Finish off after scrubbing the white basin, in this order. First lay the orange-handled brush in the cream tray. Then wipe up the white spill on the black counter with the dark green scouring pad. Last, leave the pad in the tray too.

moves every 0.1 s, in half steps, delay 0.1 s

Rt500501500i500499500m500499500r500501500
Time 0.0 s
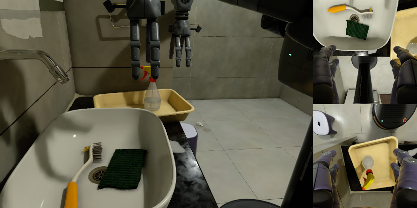C523 R527550504500600500512500401151t522413676i522587676m478587676r478413676e621444533 L491532391500600500489500599151t522588676i522412676m478412676r478588676e551496310

R499496494496496501500t500509500i500491500m500491500r500509500 L508500487e508492487
R498490484492492503500t500512500i500488500m500488500r500512500 L519498467e521486464
R496484472487486506500t500511500i500489500m500489500r500511500 L532492443502498500500e541474437
R496480460481480507500t500507499i500490499m500490499r500510499 L542490421504496499500e559470420
R495478452477474510500t500505500i500489500m500489500r500511500 L551492407504496499500
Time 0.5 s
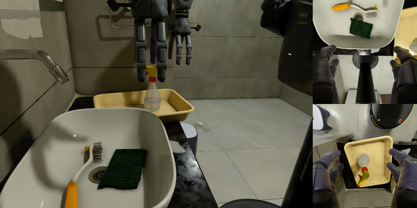C523 R526547498497599490522491403127t522426676i522573676m478573676r478427676e624449536 L497531380499600501487499599151t522588676i522412676m478412676r478588676e559491298

R492478451477472512500t500505500i500489500m500489500r500511500 L554492403504496499500
R490480447478474514500t500506500i500488500m500488500r500512500 L552490403504496499500
R487484443478474514500t500508500i500489500m500489500r500511500 L552492403504496497500
R483486440478472515500t500508500i500489500m500489500r500511500 L552492401502496498500
R478490439480472517500t500509500i500488500m500488500r500512500 L553492399502496498500
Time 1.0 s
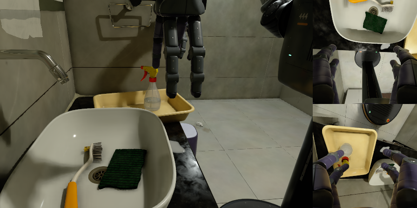C523 R522542482490594468549477416100t522437676i522555676m478555676r478445676e625461543 L511528354499600505483495598151t522588676i522412676m478412676r478588676e581494277

R474494435483474519500t500509500i500488500m500488500r500512500 L552492405502496498500
R471498432485474521500t500509500i500488500m500488500r500512500 L549494414502496498500
R466506426487472522500t500509500i500488500m500488500r500512500 L540494431502496498500
R459514419490472526500t500509500i500488500m500488500r500512500 L529496449
R461516431495480521500t500512500i500488500m500488500r500512500 L516498471
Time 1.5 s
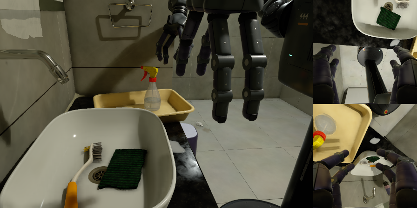C523 R512543460482586452575481437064t522453676i522536676m478536676r478464676e613475550 L523527332499600507480493598151t522588676i522412676m478412676r478588676e602497266

R473514454498488512500t500512500i500494500m500494500r500506500 L506500489500500498500
R481512469499492508500t500512500i500494500m500494500r500506500
R486510472501494508500t500512500i500496500m500496500r500504500
R486508472501494508500t500503499i500495499m500495499r500505499
R484510474501494508500t500510497i500482495m500482495r500518495
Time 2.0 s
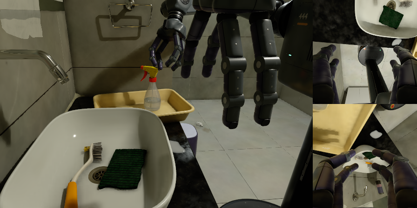C523 R507545451479585451581486442040t522469676i522528676m478528676r478472676e602490552 L524527331499600507480493598151t522588676i522412676m478412676r478588676e603497266

R482510474501494508500t500502499i500497499m500497499r500503499e459620498 L498500500
R479512471503494508500t500511498i500488496m500488496r500511496e449636486
R476514465503492508500t500500502i500509503m500509503r500491503e445616474 Le502494500
R478514461505492509500i500508502m500508502e449588469
R478516461505492509500r500491503e452566467
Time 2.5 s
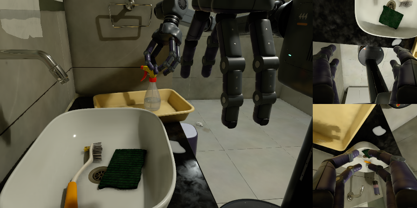C523 R501549443476584452585494448030t522474676i522523675m478523675r478476675e589520548 L523527331499600507480493598151t522588676i522412676m478412676r478588676e603496266

R472520452507490509500
R460528435510488513500
R450536423514486514500
R447538415517486516500
R446536413518488513500
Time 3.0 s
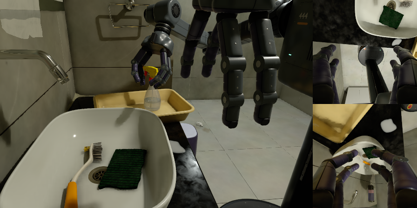C523 R489557425473586458591508459035t522473676i522527676m478527676r478473676e569537531 L523527331499600507480493598151t522588676i522412676m478412676r478588676e603496266

R449534415520490513500
R447536415522490513500
R446540413524492511500
R446544411524492509500
R448544411526492508500
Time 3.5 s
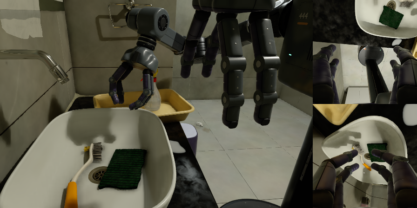C523 R474568402469591474593523472035t522473676i522527676m478527676r478473676e547540506 L524527331499600507480493598151t522588676i522412676m478412676r478588676e603496266

R448544411526492508500
R450546413526494508500
R451548418526494508500
R452548424523494507500
R458546438517496505500
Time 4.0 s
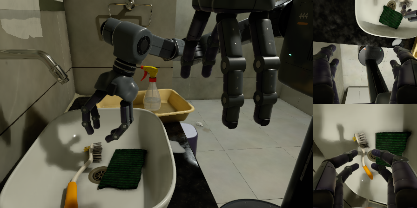C523 R460581379466594494593533485035t522473676i522527676m478527676r478473676e535535474 L524527331499600507480493598151t522588676i522412676m478412676r478588676e603496266

R470540460511498504500
R481528483507500503500
R491514495
hold
hold
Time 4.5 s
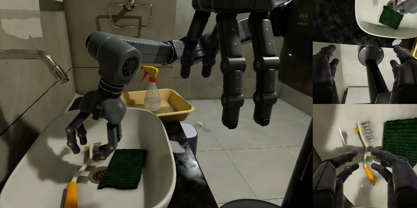C523 R455587373464593500593536488035t522473676i522527676m478527676r478473676e534534464 L524527331499600507480493598151t522588676i522412676m478412676r478588676e603496266

hold
R493518493
R485536484
R483548484
R484550488
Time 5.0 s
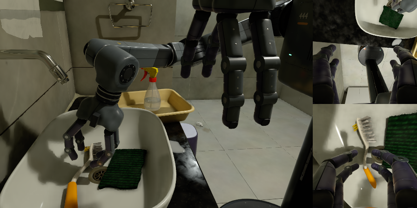C523 R452593371464593500593536488035t522473676i522527676m478527676r478473676e534535460 L524527331499600507480493598151t522588676i522412676m478412676r478588676e603496266

R485544496
R488532500
R492518501
hold
Ri500502502
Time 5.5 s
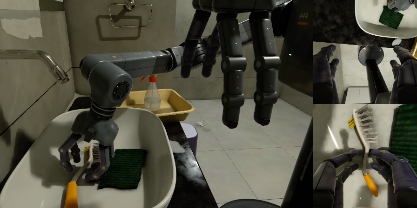C523 R450600370464593500593536488033t522473676i522525675m478527676r478473676e535536457 L524527331499600507480493598151t522588676i522412676m478412676r478588676e603496266

hold
Rt500505500i500499502m500497501r500505500
Ri500497501m500496500
Rt500505500i500497501m500495500r500506500
Rt500505500i500496501m500495500r500506500
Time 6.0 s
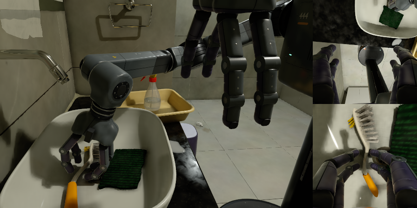C523 R450600370464593500593536488024t522478676i522521675m478524676r478478676e535536457 L524527331499600507480493598151t522588676i522412676m478412676r478588676e603496266

Rt500505500i500497501m500495500r500506500
Rt500505500i500496501m500495500r500506500
Rt500505500i500496501m500495500r500506500
Rt500505500i500501500m500495500r500501500
Rt500505500m500495500
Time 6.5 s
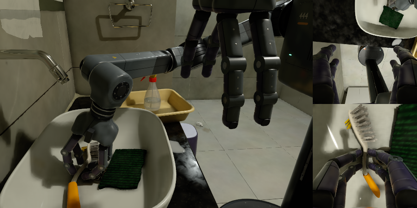C523 R450600370464593500593536488011t522486676i522516676m478517676r478484677e535536457 L524527331499600507480493598151t522588676i522412676m478412676r478588676e603496266

Rt500505500m500495500
Rt500505500m500495500
Rt500505500m500495500
Rt500500499m500495500
Rt500505497i500495498m500493497r500508497
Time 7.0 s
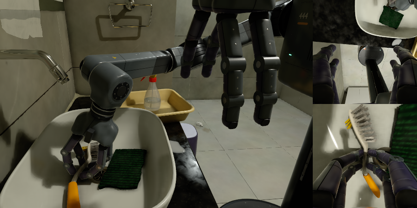C523 R450601370464593500593536488008t522491677i522517675m478511677r478483676e535536458 L524527331499600507480493598151t522588676i522412676m478412676r478588676e603496266

Rt500515493i500481493m500481490r500522491
Rt500523488i500470485m500470482r500533483
Rt500524487i500467483m500468480r500535481
R500498500
R502484500
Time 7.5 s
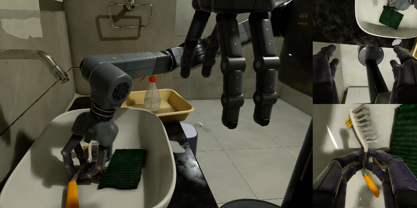C523 R450601370464593499593536488003t522493675i522515674m478509675r478486675e535536458 L524527331499600507480493598151t522588676i522412676m478412676r478588676e603496266

R506468499
R512450500m500468481
R518440501
R516444502
R514460500e499496508
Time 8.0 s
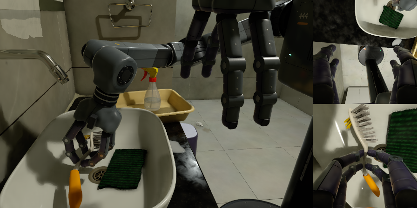C523 R453588370463593499592536488003t522493675i522515674m478509675r478486675e534533461 L524527331499600507480493598151t522588676i522412676m478412676r478588676e603496266

R508480501
hold
hold
hold
R504490514502492500500
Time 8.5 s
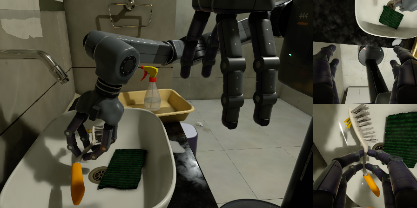C523 R454586370464593499593536488003t522493675i522515674m478509675r478486675e534533461 L523527331499600507480493598151t522588676i522412676m478412676r478588676e603496266

R508482529504484497500
R511474545507476495500
R512470555509470495500
R513468559509466495500
R514468563509464493500
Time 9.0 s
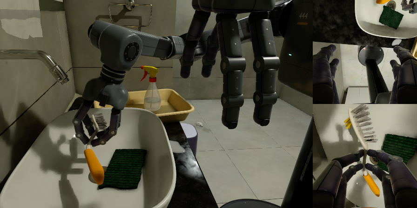C523 R457579382467594497594533513003t522493675i522515674m478509675r478486675e533531474 L523527331499600507480493598151t522588676i522412676m478412676r478588676e603496266

R514468565509462493500
R512468565509462493500
R512470565509464493500
R514472565509464493500
R514476567507464493500
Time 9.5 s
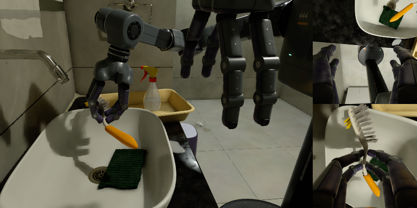C523 R462571399474597495585525547003t522493675i522515674m478509675r478486675e536528490 L523527331499600507480493598151t522588676i522412676m478412676r478588676e603496266

R515480569505464493500
R517486570505462493500
R517492570507462493500
R515494571505464491500
R515498571503464491500
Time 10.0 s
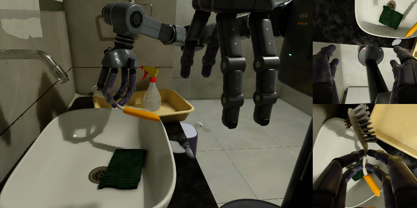C523 R466568418483598492564518575003t522493675i522515674m478509675r478486675e541526506 L524527331499600507480493598151t522588676i522412676m478412676r478588676e603496266

R517504572503462491500
R517508570503462491500
R517514568501464492500
R514520567499464494500t500522488i500467482r500533482
R514524563499462494500
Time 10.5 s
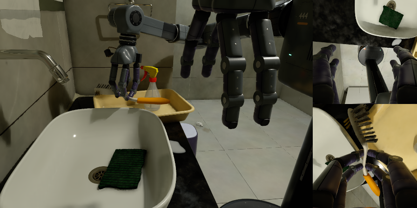C523 R471571437492599488535514593003t522493675i522515674m478509675r478486675e550525519 L524527331499600507480493598151t522588676i522412676m478412676r478588676e603496266

R515530558499462492500
R516538554497462492500
R518544552497462494500
R518548550495464495500
R519554546495464495500
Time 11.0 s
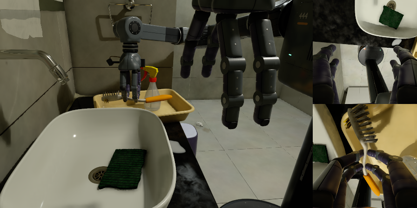C523 R477581452503599484500516599003t522493675i522515674m478509675r478486675e558526527 L524527331499600507480493598151t522588676i522412676m478412676r478588676e603496266

R520564541495464495500
R520574535493466497500
R516574526495474497500
R511566519498482498500
R505554507498490500500
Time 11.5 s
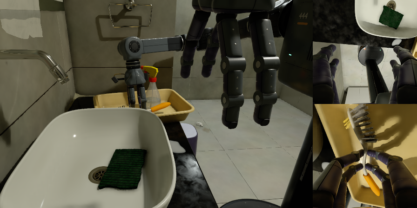C523 R481600460511598482474521594003t522493675i522515674m478509675r478486675e563530530 L524527331499600507480493598151t522588676i522412676m478412676r478588676e603496266

R503540504
R502520500
R500506500500500500500
R500498500
hold
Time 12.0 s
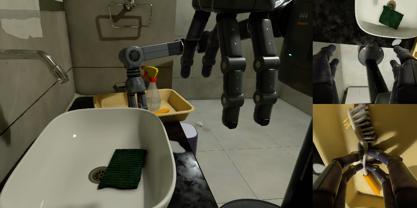C523 R482606461511598481472521594003t522493675i522515674m478509675r478486675e563532530 L524527331499600507480493598151t522588676i522412676m478412676r478588676e603496266

hold
hold
Rt500511494i500482492m500483492r500518492
Rt500499500i500499500m500499500r500501500
Rt500499500i500501500m500501500r500499500
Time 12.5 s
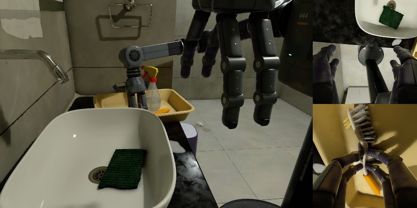C523 R482606461511598481472521594004t522492675i522515675m478510676r478486675e563532530 L524527331499600507480493598151t522588676i522412676m478412676r478588676e603496266

Rt500498500i500503500m500502500r500497500
Rt500498499i500504499m500503499r500497499
Rt500490500i500509501m500509500r500492500
Rt500484500i500515501m500515500r500488500
Ri500513502r500492501
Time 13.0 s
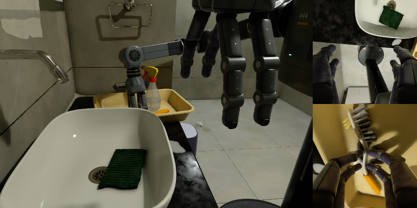C523 R482605461511598481472521594022t522481676i522522674m478519675r478477676e563532530 L524527331499600507480493598151t522588676i522412676m478412676r478588676e603496266

Ri500512501
Ri500510502
R500494502i500510502
R500476500
R499452494502506498500
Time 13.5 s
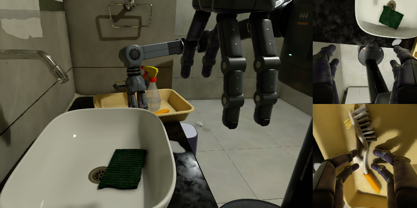C523 R482603461511598481472521594043t522473675i522535676m478527676r478473676e563531530 L523527331499600507480493598151t522588676i522412676m478412676r478588676e603496266

R498428484504514497500i500495500
R496418474506522497500i500491500
R497422466507530495500
R496434460507536495500
R493446455507536495500
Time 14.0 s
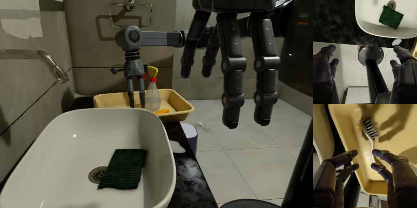C523 R481583453510598484496517599035t522473675i522528676m478527676r478473676e558527528 L524527331499600507480493598151t522588676i522412676m478412676r478588676e603496266

R494454450507536495500
R496460450507536495500
R498466450507536495500
R498470448507536495500
R500474445508536497500
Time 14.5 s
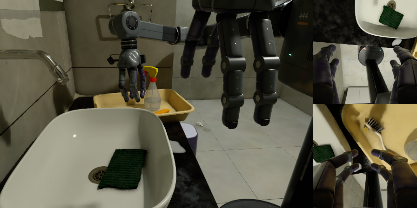C523 R479573440510599487531509595035t522473675i522527676m478527676r478473676e550526519 L524527331499600507480493598151t522588676i522412676m478412676r478588676e603496266

R499476443508536497500
R501480439508536497500
R500484435508536497500
R500490435508536497500
R499494438508536499500
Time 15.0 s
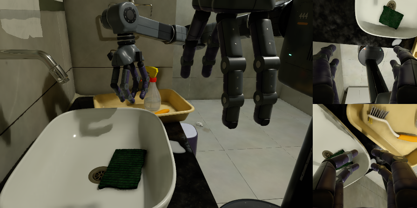C523 R479568423510599491561501579035t522473675i522527676m478527676r478473676e541525506 L524527331499600507480493598151t522588676i522412676m478412676r478588676e603496266

R499498439508538499500e478506449
R501498437508538499500e480508446
R502502437508536499500
R501504437506536499500
R499508438506536501500
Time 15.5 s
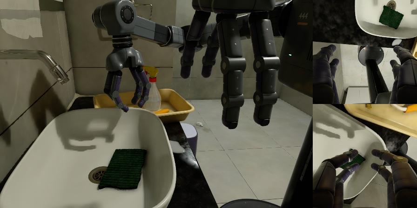C523 R479568406509599495585495552035t522473675i522527676m478527676r478473676e535526492 L524527331499600507480493598151t522588676i522412676m478412676r478588676e603496266

R499508439506536501500
R501512439506536501500
R501516437508536501500
R499522439508536501500
R499524441506536501500
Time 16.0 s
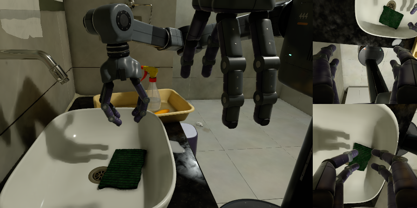C523 R478572389509600500598492519035t522473675i522527676m478527676r478473676e532526475 L524527331499600507480493598151t522588676i522412676m478412676r478588676e603496266

R497528444507536503500
R496532448507534503500
R496534458504528501500
R493534471502518502500
R494528485500510502500
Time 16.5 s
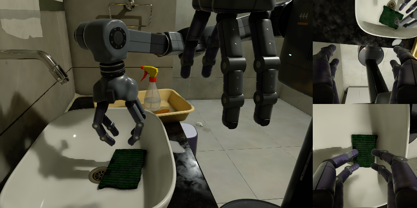C523 R477581377508600503599492491035t522473675i522527676m478527676r478473676e532527462 L524527331499600507480493598151t522588676i522412676m478412676r478588676e603496266

hold
hold
hold
hold
R500512500t500491501i500508500m500509501r500491500
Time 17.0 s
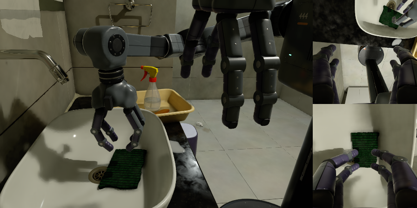C523 R476583376508600503599493489035t522473675i522527676m478527676r478473676e532527461 L524527331499600507480493598151t522588676i522412676m478412676r478588676e603496266

R500524502t500483501i500517500m500517501r500483500
R503536506t500476500i500524499m500524500r500476499
R503544508t500476500i500524500m500525500r500476500
R505548505r500483500
R504546501i500509500
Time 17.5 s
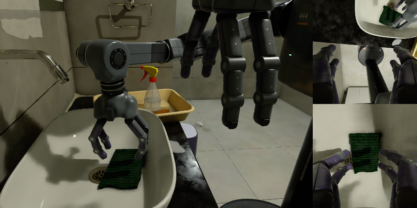C523 R477593377508600503599492490093t522443676i522555677m478556677r478445676e533531462 L524527331499600507480493598151t522588676i522412676m478412676r478588676e603496266

R504538501
R504530499
R504524501
R502520502
R500512502
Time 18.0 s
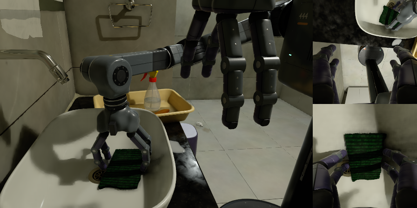C523 R478600378508600503599492490098t522441676i522558676m478559676r478442676e534534462 L524527331499600507480493598151t522588676i522412676m478412676r478588676e603496266

R500508502500500502500
R500508502
hold
Rt500503500i500497501m500499500r500502500
Rt500506500i500494501m500496500r500504500
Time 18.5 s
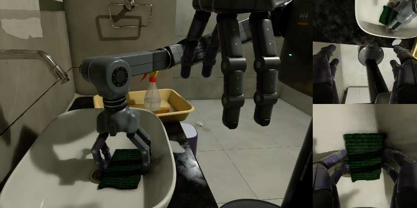C523 R478601378509600503599492490097t522442676i522558676m478559676r478442676e534534462 L524527331499600507480493598151t522588676i522412676m478412676r478588676e603496266

hold
Ri500495500m500496499r500504499
Ri500495500m500496500r500504500
Rt500502500i500495500m500495500r500505500
Rt500504499i500495500m500495500r500505500
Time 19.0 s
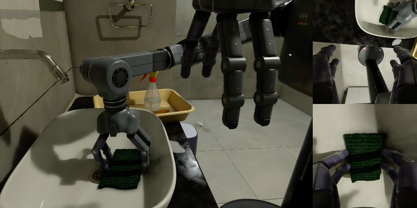C523 R478601378508600503599492490086t522447676i522552676m478553676r478448676e534534462 L524527331499600507480493598151t522588676i522412676m478412676r478588676e603496266

R500502500i500495500m500495500r500505500
Rt500505500i500495500m500495500r500505500
R498500500t500505500i500495500m500495500r500505500
Rt500505500i500495500m500495500r500505500
Rt500505500i500495500m500495500r500505500
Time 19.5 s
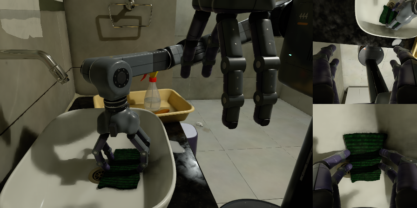C523 R478601378507600503599493490076t522453676i522547676m478549676r478453676e534534462 L524527331499600507480493598151t522588676i522412676m478412676r478588676e603496266

Rt500505500i500495500m500495500r500505500
Rt500505500i500495500m500495500r500505500
Rt500505500i500495500m500495500r500505500
Rt500505500i500495500m500495500r500505500
Rt500505500i500501500m500495500r500505500
